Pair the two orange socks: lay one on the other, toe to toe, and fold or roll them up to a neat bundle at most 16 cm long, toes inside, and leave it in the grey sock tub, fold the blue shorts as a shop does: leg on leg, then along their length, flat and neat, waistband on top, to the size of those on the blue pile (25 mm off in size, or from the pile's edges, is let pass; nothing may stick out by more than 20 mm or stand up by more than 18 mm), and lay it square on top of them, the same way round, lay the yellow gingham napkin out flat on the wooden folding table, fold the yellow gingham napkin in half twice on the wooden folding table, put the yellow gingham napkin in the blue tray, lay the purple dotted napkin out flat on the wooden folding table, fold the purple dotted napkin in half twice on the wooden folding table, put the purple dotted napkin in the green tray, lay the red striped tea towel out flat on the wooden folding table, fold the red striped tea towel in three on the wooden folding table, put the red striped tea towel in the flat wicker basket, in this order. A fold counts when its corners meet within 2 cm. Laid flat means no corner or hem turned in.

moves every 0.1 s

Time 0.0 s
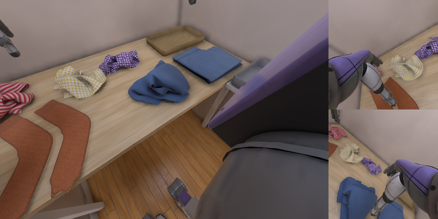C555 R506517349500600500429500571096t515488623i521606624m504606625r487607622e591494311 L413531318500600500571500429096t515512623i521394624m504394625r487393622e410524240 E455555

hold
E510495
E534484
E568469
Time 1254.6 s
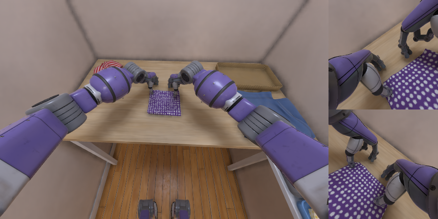C554 R512620369488599497476500597060t515509625i524584626m506585625r490540566e569572287 L485623378513599503477506403061t515491624i524416625m506416626r490460566e431564291 E500554

hold
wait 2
L500501500
L500501501
hold
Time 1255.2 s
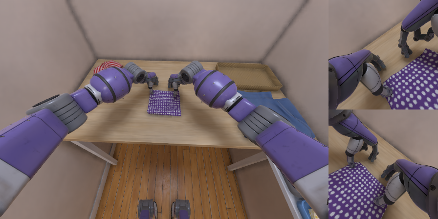C554 R512620369488599497476500597060t515509625i524584626m506585625r490540566e569572287 L485623378513599503477506403061t515491624i524416625m506416626r490460566e432564291 E500554

L500500502
L500500503
L501500503
L501501502
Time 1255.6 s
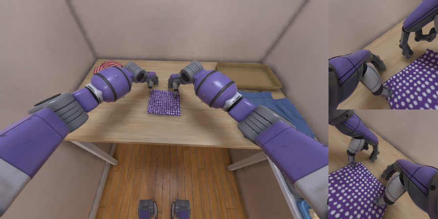C554 R512620369488599497476500597060t515509625i524584626m506585625r490540566e569572287 L485623379513599503476506403061t515491624i524416625m506416626r490460566e433564292 E500554

L500501502
L500500502
hold
Lt500499500
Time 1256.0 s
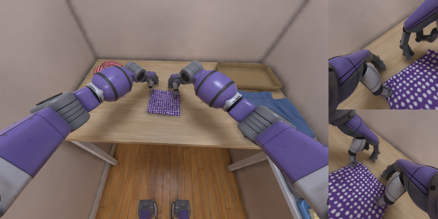C554 R512620369488599497476500597060t515509625i524584626m506585625r490540566e569572287 L485623380513599503477506403060t515491624i524416625m506416626r490460566e434564292 E500554

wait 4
L500501500
hold
Lt499499500
hold
hold
L500499500
L500497500
L499496500t500499500
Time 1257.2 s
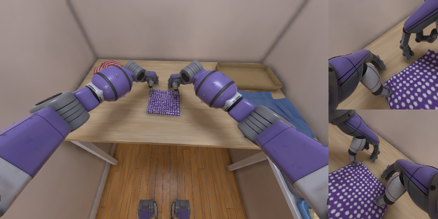C554 R512620369488599497476500597060t515509625i524584626m506585625r490540566e569572287 L485623380513599503477506403060t514490624i524416625m506416626r490460566e434564292 E500554

L499495500t501500500
hold
hold
hold
L502500497t500494500i500506500m500506500
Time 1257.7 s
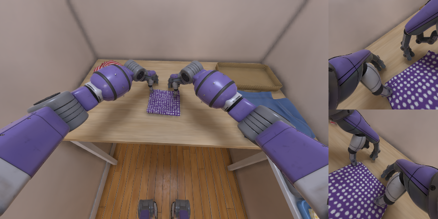C554 R512620369488599497476500597060t515509625i524584626m506585625r490540566e569572287 L485622380513599503477506403060t515490624i524416625m506416626r490460566e433563292 E500554

L503499494498501501500t500489500i500511500m500512500
L503499492497501502500t500489500i500512500m500512500
L504499492497500502500t500492499i499504500m500504499
L503500491497500502500t500501500i500501500m500502500
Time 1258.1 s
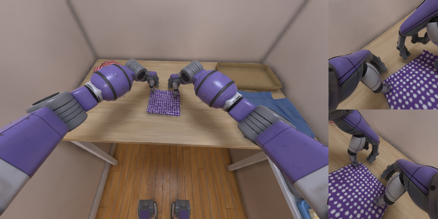C554 R512620369488599497476500597060t515509625i524584626m506585625r490540566e569572287 L486621377511599500476503403036t515479624i524427625m506428625r490460566e432563292 E500554

L503500491498501502500t500501500i500501500m500501500
L503500492498500502500t500489498i499507499m500507498r500500499
L503499493497500502500t500498500i500502500m500501500r500500501
L502499495t500495500i500503500m500502500r500499500
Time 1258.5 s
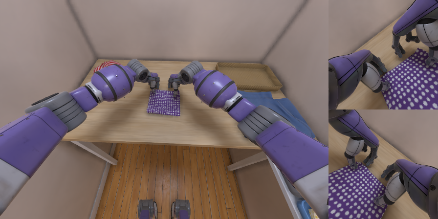C554 R512620369488599497476500597060t515509625i524584626m506585625r490540566e569572287 L487621373508600497476499403027t515473623i523431625m506432624r490460565e432563292 E500554

Lt500504501i501498501m500497501r500500501
Li500498500
hold
hold
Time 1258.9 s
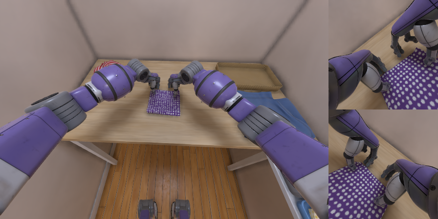C554 R512620369488599497476500597060t515509625i524584626m506585625r490540566e569572287 L487621373508600496475498403033t515477624i524429625m506429625r490460566e432563292 E500554

L500502500
L499504500
L499505500
L500504500
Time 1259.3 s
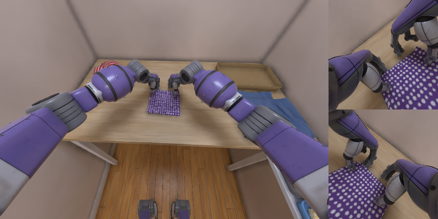C554 R512620369488599497476500597060t515509625i524584626m506585625r490540566e569572287 L487622373508600496475498403034t515477624i524429625m506429625r490460566e432564292 E500554

L500504499
L499504499
L499503500
hold
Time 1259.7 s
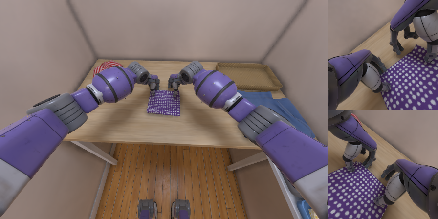C554 R512620369488599497476500597060t515509625i524584626m506585625r490540566e569572287 L487624372508600496475498403034t515477624i524429625m506429625r490460566e432564291 E500554

hold
hold
Lt500496500i500504500m500504500
Li500501500m500502500r500500499
L500500501t500491498i500503499m500504499r500500497
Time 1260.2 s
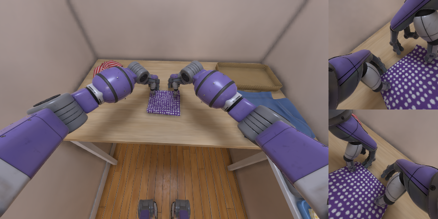C554 R512620369488599497476500597060t515509625i524584626m506585625r490540566e569572287 L487624373508600496475498403028t515474624i524431625m506431625r490460566e432564291 E500554

Lt500490497i500504499m500505498
Lt500492498m500504499r500500497
L501500500r500500497
L501500501t500498500i500502500m500501500r500500497
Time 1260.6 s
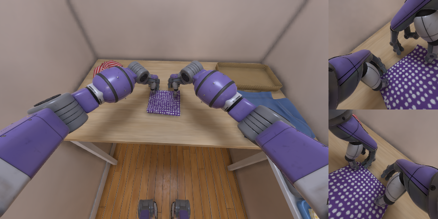C554 R512620369488599497476500597060t515509625i524584626m506585625r490540566e569572287 L487624373508600496475498403015t516465622i524435624m506436624r490460562e432564292 E500554

Lt499508502i500498501m500497501r500500504
L501500501
L500500501t500507502
L500500501
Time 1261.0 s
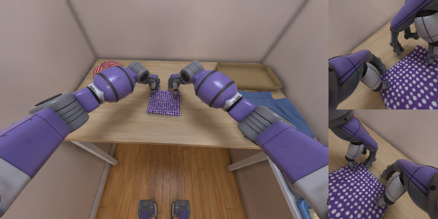C554 R512620369488599497476500597060t515509625i524584626m506585625r490540566e569572287 L487624373508600496475498403025t515473624i524433625m506433625r490460566e433564292 E500554

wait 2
Lt500501500
hold
L500498500
L500494500e497494502
L500490500
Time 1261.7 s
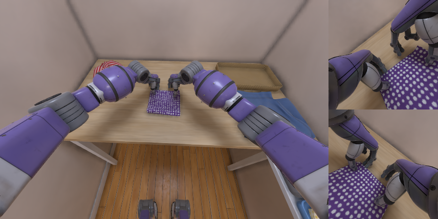C554 R512620369488599497476500597060t515509625i524584626m506585625r490540566e569572287 L487623373508600496475498403026t515474624i524433625m506433625r490460566e433563292 E500554

L500489500
L500492500
L499496500
L500499500
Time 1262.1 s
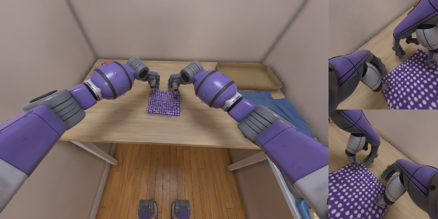C554 R512620369488599497476500597060t515509625i524584626m506585625r490540566e569572287 L487620373508600496475498403026t515474624i524433625m506433625r490460566e431562293 E500554

hold
hold
R500498501501501500500t500494500i500505500m500505500 L494497498502499500500t500506500i500494500m500494500
R500496502501501499500t500489500i500511500m500511500 L486494496504498500500t500511500i500488500m500489500
R499494502501502498500t500486500i500513500m500513500e501496503 L476491493507498500500t500511500m500490500
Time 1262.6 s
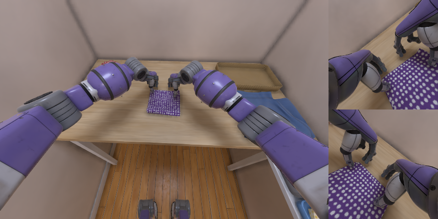C554 R512619370489599498477500597071t515504625i524590626m506590625r490540566e569572287 L484618373508600499477501403038t515479624i524427625m506427625r490460566e428562291 E500554

R497492503502503498500m500509500 L472488492508497499500
R498491504502504498500 L469487491509496499500
R496493504502504498500 L469487492510496500500
R492495506501506498500 L469489492510495500500
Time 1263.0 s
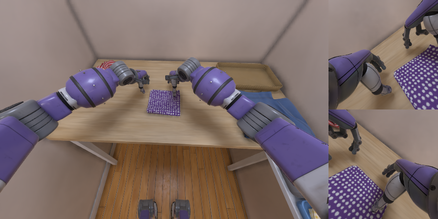C554 R511616371492600501482497598090t515494625i524599626m506599625r490540566e568570289 L472613370508599513482514403050t515486624i524421625m506421625r490460566e413563283 E500554

R488496508501507497500 L469490493510494500500
R483498511500508497500 L468491493510493501500e476500479
R480500513499510497500 L468491493511492501500e478500478
R478499514500510497500 L468492493511492501500
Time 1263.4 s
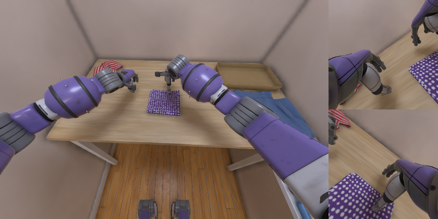C554 R505615376496600501494498600090t515494625i524599626m506599625r490540566e557568292 L458608367505596529492529405050t515486624i524421625m506421625r490460566e403564274 E500554

R478499513500510497500 L469493493510492501500
R483500511500508497500 L475494494508494501500
R488499508500506498500 L482495496506496501500
R494499504 L490498498504498501500
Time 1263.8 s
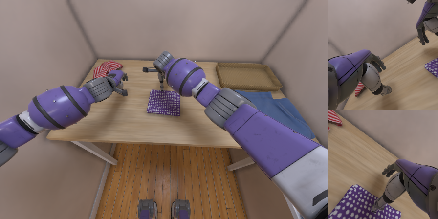C554 R497615381500600501506499600090t515494625i524599626m506599625r490540566e543563296 L447605365501591541500541409050t515486624i524421625m506421625r490460566e397565266 E500554

R498500501
hold
hold
hold
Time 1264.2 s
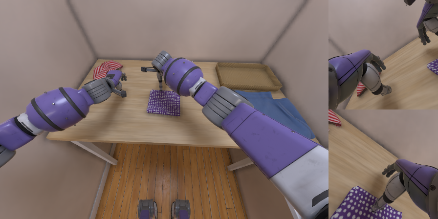C554 R497615381500600501507499600090t515494625i524599626m506599625r490540566e542563296 L446605365500591543500543409050t515486624i524421625m506421625r490460566e397565265 E500554

Le503507498
Le507515495
Le510520492
Le511520492
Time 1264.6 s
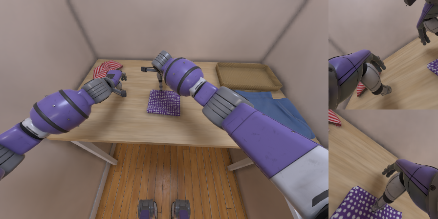C554 R497615381500600501507499600090t515494625i524599626m506599625r490540566e542563296 L446605365500591542500542409050t515486624i524421625m506421625r490460566e399570263 E500554

Le513521492
Le512518493
hold
hold
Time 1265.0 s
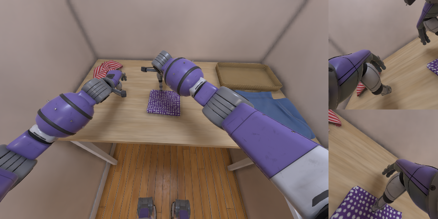C554 R497615381500600501507499600090t515494625i524599626m506599625r490540566e542563296 L446605365500591542500542409050t515486624i524421625m506421625r490460566e403577260 E500554

hold
hold
B493503500
B479507499
B465513498
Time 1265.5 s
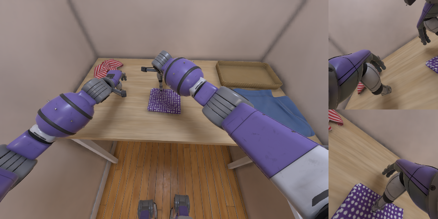C554 R497615380500600501507499600090t515494625i524599626m506599625r490540566e542562296 L446606364500591542500542409050t515486624i524421625m506421625r490460566e403577260 E500555

R498496496 B456516498
B455517498
B461514499
B474509499
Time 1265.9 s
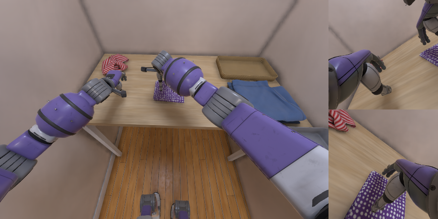C554 R497614381500600502507498600090t515494625i524599626m506599625r490540566e542563298 L446605365500590543500543410050t515486624i524421625m506421625r490460566e404577262 E500554

hold
hold
hold
hold
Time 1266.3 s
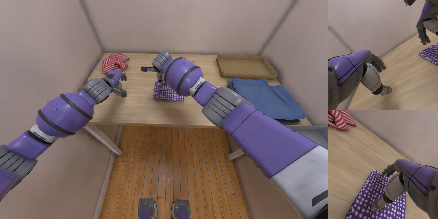C554 R497615381500600501507499600090t515494625i524599626m506599625r490540566e541563295 L446605365500591542500542409050t515486624i524421625m506421625r490460566e403577259 E500554

hold
hold
L500500501
hold
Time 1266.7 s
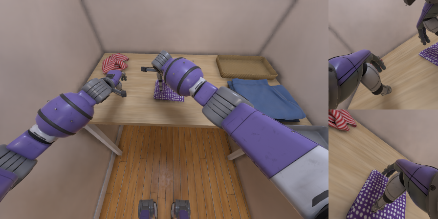C554 R497615381500600501507499600090t515494625i524599626m506599625r490540566e542563295 L446605365500591542500542409050t515486624i524421625m506421625r490460566e403577260 E500554

hold
R497509501
R494518503e488495501
R494520503e488492502
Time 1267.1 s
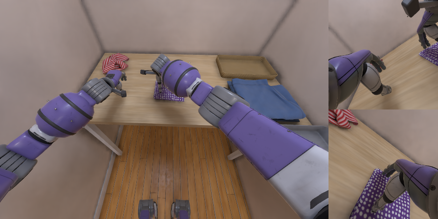C554 R495620382500600501506499600090t515494625i524599626m506599625r490540566e539562296 L446605365500591542500542409050t515486624i524421625m506421625r490460566e403577260 E500554

R497515503500499500500e490493502
R498512501e493497500
R499509500e495499500
R500505500e498500500
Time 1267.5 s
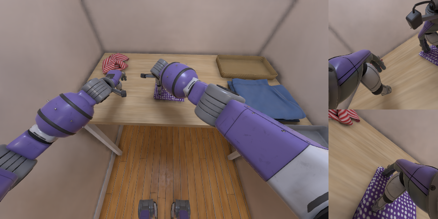C554 R494624382500600501506499600090t515494625i524599626m506599625r490540566e535560296 L446605365500591542500542409050t515486624i524421625m506421625r490460566e403577260 E500554

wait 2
Rt500501500m500501500
hold
R499501499500495500500
R497501499500490500500e508498502
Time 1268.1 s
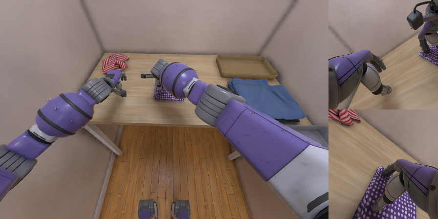C554 R494624382500600501503499600090t515494624i524599626m506599625r490540566e536560296 L446605365500591542500542409050t515486624i524421625m506421625r490460566e403577260 E500554

R496501499500488500500e509494504
R495501499500487500500m501500500e507495503
R495501499500487500500e506498502
R496501499500487500500
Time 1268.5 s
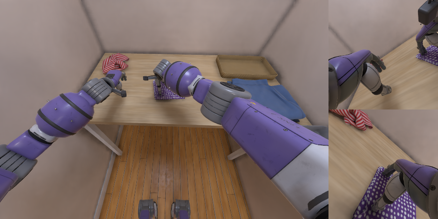C554 R492624382500600502484498599090t515494625i524599626m506600625r490540566e539558297 L446605365500591542500542409050t515486624i524421625m506421625r490460566e403577260 E500554

R496501498500487500500t500501499
R496501497500487500500
R495501496500487501500
R495500496500488501500i500501499
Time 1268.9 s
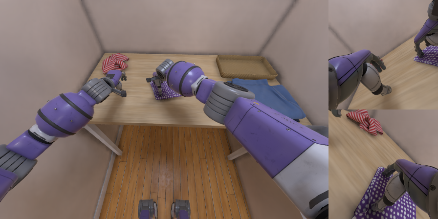C554 R490624380500600502466498594089t515495624i524599626m506600625r490540566e541559298 L446605365500591542500542409050t515486624i524421625m506421625r490460566e403577260 E500554

R495500496500487500500
R496501495499487500500t499499501
R496501494499488500500
R496501494500488500500
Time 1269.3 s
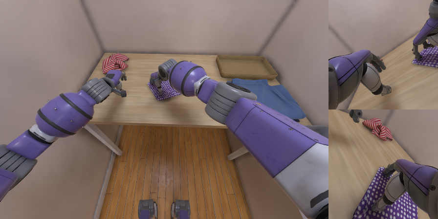C554 R488624378499600501449499586090t515494624i524600625m506600625r490540566e543559297 L446605365500591542500542409050t515486624i524421625m506421625r490460566e403577260 E500554

R496501493500487500500
R497501493500487500500i500499501
R497501493500487500500
R497501493499488500500t501499500
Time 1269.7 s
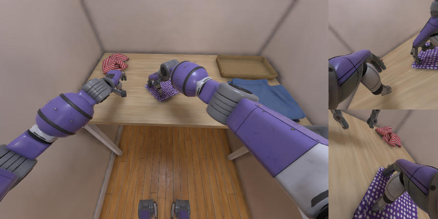C554 R487624375499600502434498575090t514495625i524599625m507600625r490540566e544560297 L446605365500591542500542409050t515486624i524421625m506421625r490460566e403577260 E500554

R496501492499488500500
R496501491500487500500
R497501491500487501500m500499501
R498501491500488500500
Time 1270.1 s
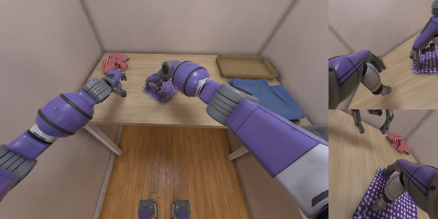C554 R485624372499600501421498561090t515494625i524599626m506599625r490540566e544560297 L446605365500591542500542409050t515486624i524421625m506421625r490460566e403577260 E500554

R498501490499488500500
R497501490499487500500t501502501m500499500
R497501489500487500500t500507502i500497501m500496500r500500498
R498501489500487500500t500512502i500495501m500494500r500500497
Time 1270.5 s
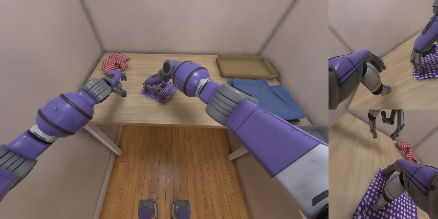C554 R484624368499600501411498545087t514496625i524598626m506598626r490540565e544561297 L446605365500591542500542409050t515486624i524421625m506421625r490460566e403577260 E500554

R499501489499488500500t501513502i500494501m500494500r500500497
R497501488499488500500r500500497
R497502488500487500500t502504500i500499500m500499500r500500497
R498502488500487500500t502500499i500501499r500500497
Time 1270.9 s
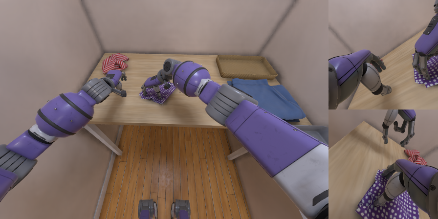C554 R483624363499600501404498527072t513505627i524593627m506592626r490540561e544561297 L446605365500591542500542409050t515486624i524421625m506421625r490460566e403577260 E500554

R499502487499487500500t502497499i500502499m500502500r500501497
R500502486499488500500t501496499
R500501487500488500500t501497499r500501500
R500501488500488500500t501497500r500500502
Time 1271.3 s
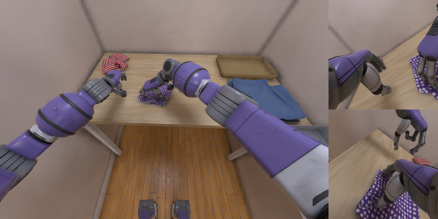C554 R483624358499600501400499509077t514502625i524595626m506594626r490541558e544562296 L446605365500591542500542409050t515486624i524421625m506421625r490460566e403577260 E500554

R500501492499493500500t501498500r500500503
Rr500500503
hold
Rt501499500r500499502
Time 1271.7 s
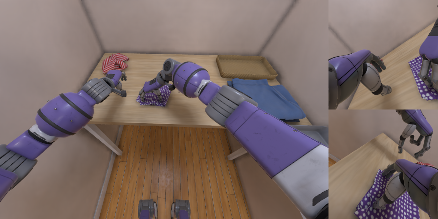C554 R483624356499600500400499503080t514500625i524595626m506594626r490541562e544562296 L446605365500591542500542409050t515486624i524421625m506421625r490460566e403577260 E500554

Rr500499502
R500501500500502500500
R499501501500504500500r500500501e506500500
R499501501500505500500e506500500
R499501501500505500500r500500501
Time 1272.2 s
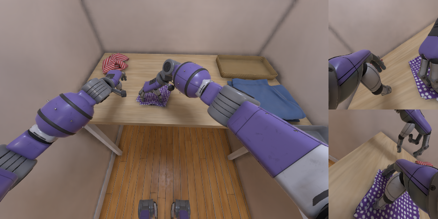C554 R482624356499600500400498507081t514499625i524595626m506594626r490540564e545562296 L446605365500591542500542409050t515486624i524421625m506421625r490460566e403577260 E500554

R500501501500505500500
R499501501500506500500
R499501501500506500500
R499501500500505500500
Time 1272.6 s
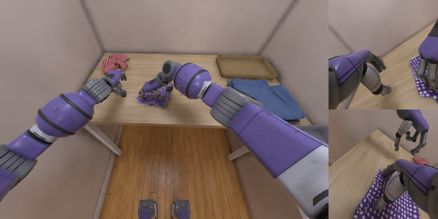C554 R482624356499600501401499515081t514499625i524595626m506594626r490540565e548563296 L446605365500591542500542409050t515486624i524421625m506421625r490460566e403577260 E500554

R499501501500505500500
R499501501500505500500
hold
hold
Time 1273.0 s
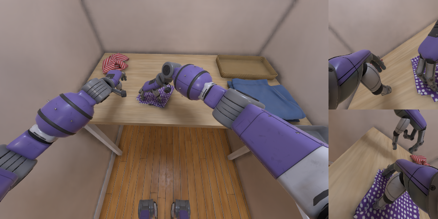C554 R482624357499600501402499521081t514499625i524595626m506594626r490540565e549564296 L446605365500591542500542409050t515486624i524421625m506421625r490460566e403577260 E500554

hold
R500497500
R500493500
R500490501
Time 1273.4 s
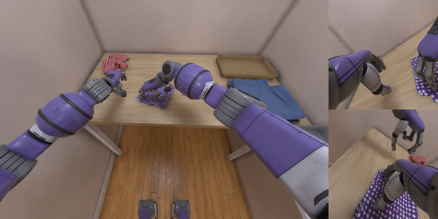C554 R482622356499600501402499521081t515499625i524595626m506594626r490540565e550563296 L446605365500591542500542409050t515486624i524421625m506421625r490460566e403577260 E500554

R500491500t500496499i500505499m500505499r500500501
R500494500
Rm500504500r500500501
Ri500501500
hold
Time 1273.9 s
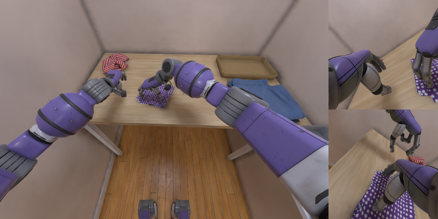C554 R482620357499600501402499521090t515495624i524600625m506600625r490540566e551563296 L446605365500591542500542409050t515486624i524421625m506421625r490460566e403577260 E500554

R501500500500501500500t500503500i500496500m500497500 Lt500496500i500503500m500502500
R504499500500504502500t500509500i500490500m500491500 L501501502500501500500t500494500i500508500m500508500
R508497499501506503500t500513500i500487500m500488500 L502502503500502500500i500505500m500505500
R512494499502510505500t500512500i500487500m500488500 L504503505499503500500t500495500i500505500m500504500
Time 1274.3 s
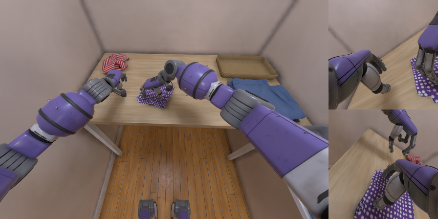C554 R484619356496600502404495528067t515506624i524587625m506589625r490540566e555564295 L447606366501591542498542409039t515481624i524427625m506427625r490460566e403577260 E500554

R515492499502513506500t500512500i500487500m500488500 L504503507499504500500t500496500i500504500m500504500
R517492498503514507500t500512500i500488500m500488500e535506489 L505504508499505500500t500496500
R517492498503514507500t500511500i500488500m500488500 L507505508499505500500t500496499m500501500
R516494498503514507500t500509500i500495500m500493500 L510505510499505500500t501489498i500505499m500505499r500500498
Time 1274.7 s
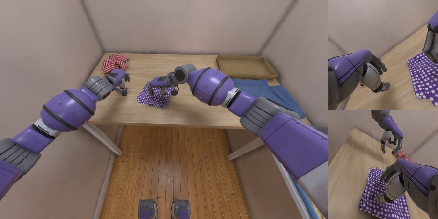C554 R491616356487599508413485547038t515520624i524572625m506574625r490540566e569567291 L449608369503591541492541409030t515475624i524431625m506430625r490460566e404576264 E500554

R513497498504513506500t500502500i500496500m500495500 L513505511499506500500t500499500i500501500m500501500r500499500
R512499498505514506500t500503500m500496500 L517505511499507500500i500499501m500499501r500500501
R511501498505514506500m500498500 L520504512499507500500t499505501i500497501m500498501r500500501
R511502498504514505500t501510498i499495499m500495498r500500498 L522505512499507500500
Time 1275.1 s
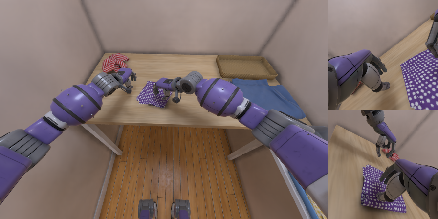C554 R496615356481596518426474562031t515524624i524569625m506570625r490540566e578572284 L457610374507592539483539410029t515475624i524431626m506431626r490460566e409575269 E500554

R511502498505514505500t500502500i500499500m500499500r500500501 L521506512500507500500t500501500
R510502497505515505500t500499500i500501500m500501500r500500501 L522506512500507500500
R510502497505515504500r500500501 L522506512499507500500
R510501499505514504500 L520505513499507500500
